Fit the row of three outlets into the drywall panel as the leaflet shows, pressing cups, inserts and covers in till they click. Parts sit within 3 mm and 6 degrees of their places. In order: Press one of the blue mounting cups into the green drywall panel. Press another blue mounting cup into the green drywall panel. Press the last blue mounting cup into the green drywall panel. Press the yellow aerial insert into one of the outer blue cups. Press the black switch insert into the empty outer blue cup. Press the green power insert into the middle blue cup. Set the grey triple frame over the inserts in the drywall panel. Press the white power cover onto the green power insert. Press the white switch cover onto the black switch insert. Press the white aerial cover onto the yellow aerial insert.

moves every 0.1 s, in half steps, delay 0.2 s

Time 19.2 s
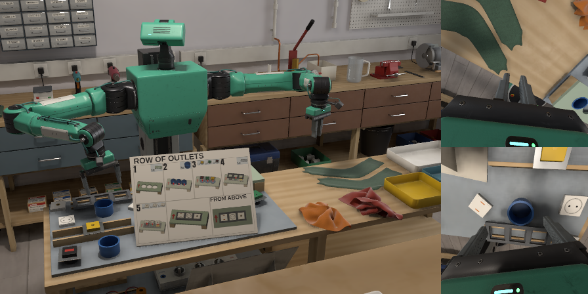C522 R391703642509599506416510446110e305650683 L599682723500600499425500434020e594645816

R498498501494496507500
R498496501494498507500
R498496501496498505500
R496496501496498505500
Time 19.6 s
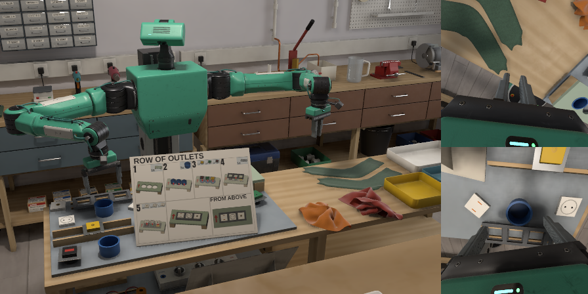C522 R391702642503600502417504444110e306650681 L599682723500600499425500434020e594645816

R494498500496500505500
R496498501497500503500
R496498501
R498496501499500502500
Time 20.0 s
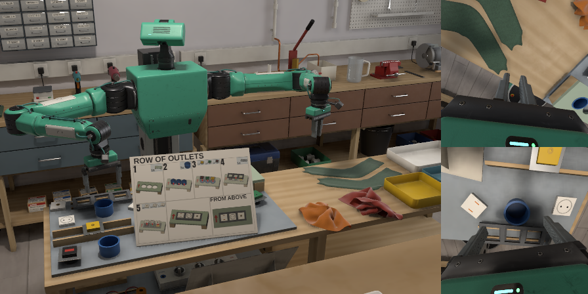C522 R390702642500600500418500443110e307650681 L599682723500600499425500434020e594645816

R498498501
hold
hold
hold
hold
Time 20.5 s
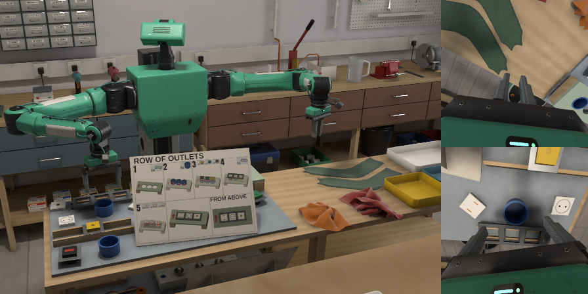C522 R390702642499600500418499443110e307649681 L599682723500600499425500434020e594645816

hold
R501498504
R503498505
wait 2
R499502502500500500460
R499512502500500500460
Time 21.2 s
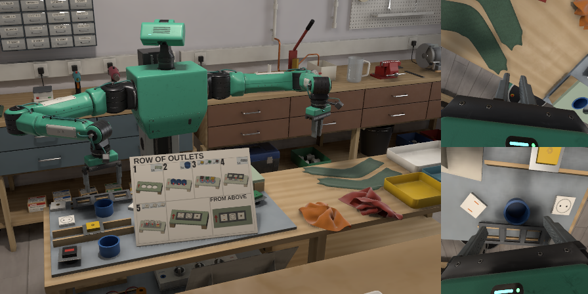C522 R390702642499600500418499443110e307650681 L599682723500600499425500434020e594645816

R499522502500498500460
R499532502500498500460
R499538502500500500460
R498532501500502500473
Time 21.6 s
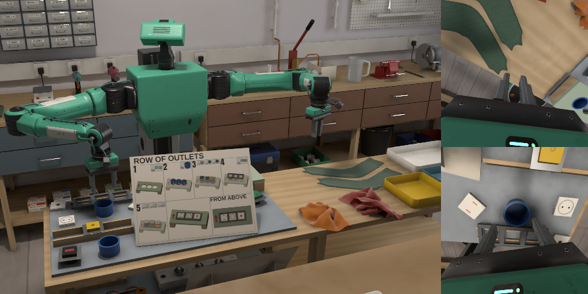C522 R390707642499600500418499443047e307651680 L599682723500600499425500434020e594645816

R498520501
R498510501
hold
hold
